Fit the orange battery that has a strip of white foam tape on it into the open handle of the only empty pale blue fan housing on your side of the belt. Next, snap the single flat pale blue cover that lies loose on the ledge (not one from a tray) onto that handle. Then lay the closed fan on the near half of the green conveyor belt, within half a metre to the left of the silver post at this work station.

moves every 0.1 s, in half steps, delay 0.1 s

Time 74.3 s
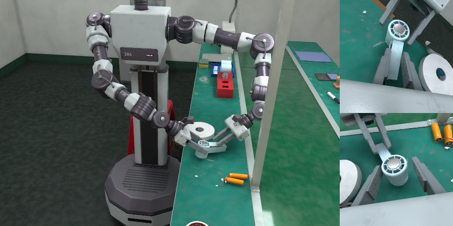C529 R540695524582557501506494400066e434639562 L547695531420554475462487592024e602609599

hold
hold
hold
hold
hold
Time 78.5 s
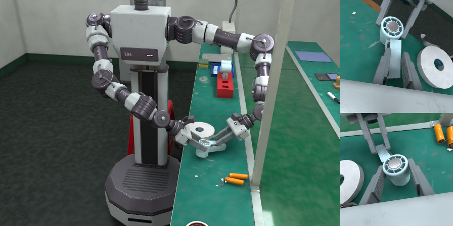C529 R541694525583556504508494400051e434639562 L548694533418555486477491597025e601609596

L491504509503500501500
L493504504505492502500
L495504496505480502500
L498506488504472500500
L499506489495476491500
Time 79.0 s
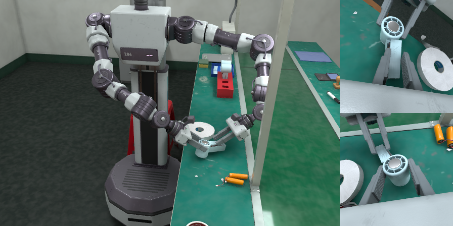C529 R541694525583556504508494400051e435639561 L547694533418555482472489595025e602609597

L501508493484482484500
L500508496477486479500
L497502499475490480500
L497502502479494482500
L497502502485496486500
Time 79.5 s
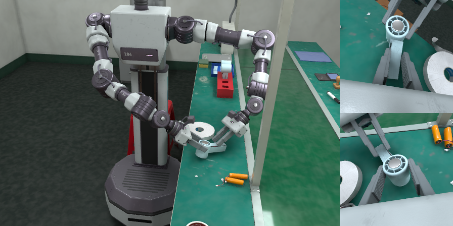C529 R541694524583556502507494400051e434639562 L548695531428560464458505591024e604606604

L500502504491498491500
L501504506494500494500
L504504507
L506504506500500496500
L505504504
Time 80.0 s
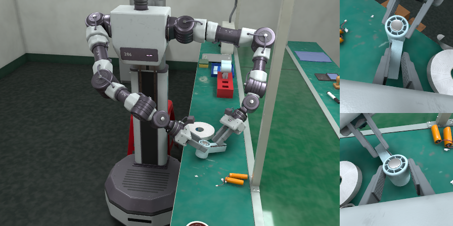C529 R541694524583556502506494400050e434639562 L548695531433561457457515589024e605604606

hold
hold
hold
hold
L497502504
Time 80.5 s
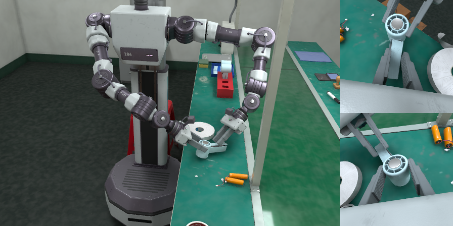C529 R541694524583556502506494400050e434639562 L549696531434561457457516589024e605604607

hold
hold
hold
hold
L503500505
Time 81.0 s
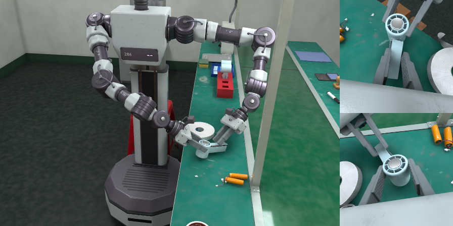C529 R541694524583556502506494400050e434639562 L549696531434562457457516589024e605604607

L508496507
L516490512506500503500
L523484517512500509500
L540484519516500512500
L554488522516500512500
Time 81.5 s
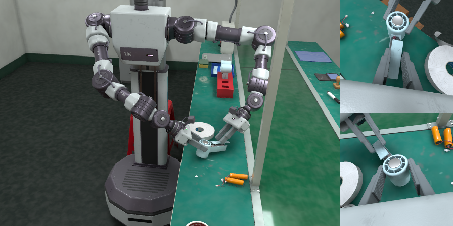C529 R541693524583555502506494400050e434639562 L553694533432561460457510590024e605603608

L553492521512500509500
L543494519508500507500
L525496511
L510498506503500501500
hold
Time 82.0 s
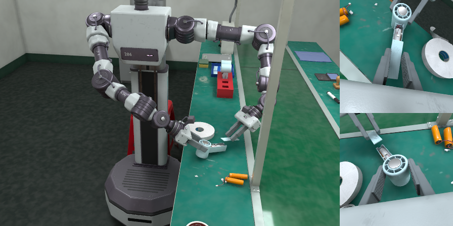C529 R541694524583555502506494400050e434639562 L563693537428560465457500590024e605601610

hold
hold
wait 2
L497496502
hold
hold
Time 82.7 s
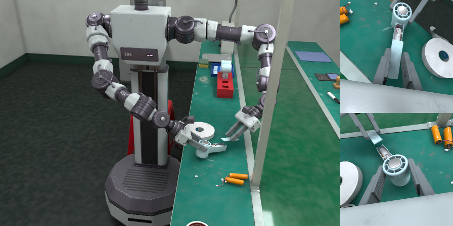C529 R541694524583555502506494400050e434639562 L563693537428560466457500590024e605602610

hold
L499502507501494497500
L502504512501486497500
L506508519503478496500
L509510525504470495500
L512512530505466493500
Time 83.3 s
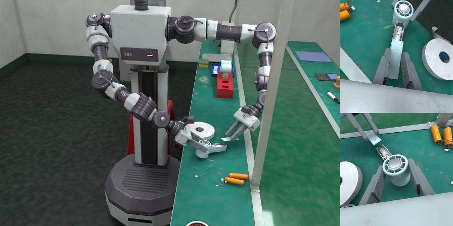C529 R541694524583555502506494400050e434639562 L563694539432562461450499587024e606600612

L515512531505464493500
L515518531505464493500
L515524531505466493500
L512530530504472495500
L510534526503478496500
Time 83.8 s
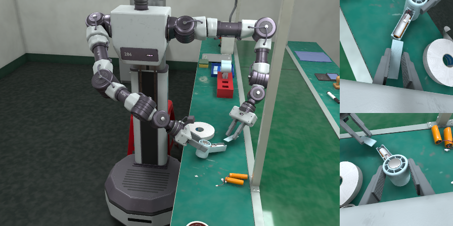C529 R541694524583555502506494400050e434639562 L567698545449567447427499569024e606595618

L505532518501486497500
L500524509501492497515
L498512505501498497512
hold
L497500504500500500500
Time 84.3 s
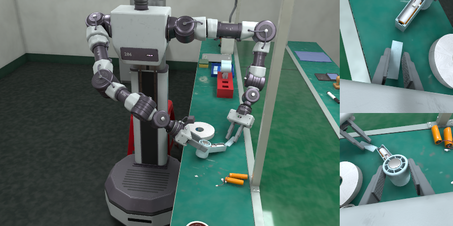C529 R541694524583555502506494400050e434639562 L569705549457569442420500560030e606597617

L497500502
hold
hold
L497482502
L494462501500502500500
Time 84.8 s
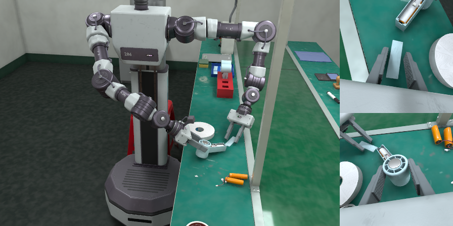C529 R541694524583555502506494400050e434639562 L569704549457569443420500560036e606597617

L487438493502508499500e502468536
L477428488503516496500
L468440479506526494500
L460466474507532492500
L456486470507536492500
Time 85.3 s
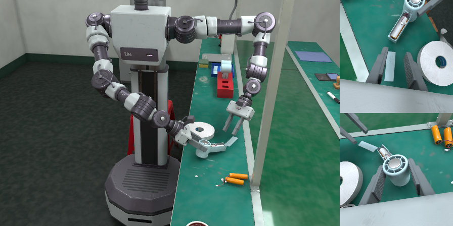C529 R541693524583555502506494400050e434639562 L564692546452572450428500569036e607591623

L454494471507536492500
L452496472510536490500
L449496471511532487500
L446500469511524482500
L446506473512514480500
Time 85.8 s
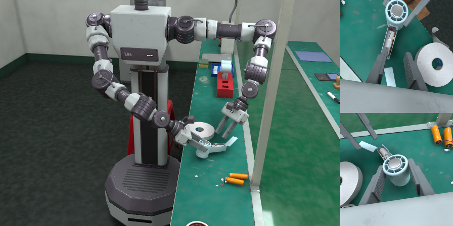C529 R541694524583555502506494400050e434639562 L553691539447579469450500586036e606597613

L456508479511506482500
L468506488508502486500
L484502495
hold
hold
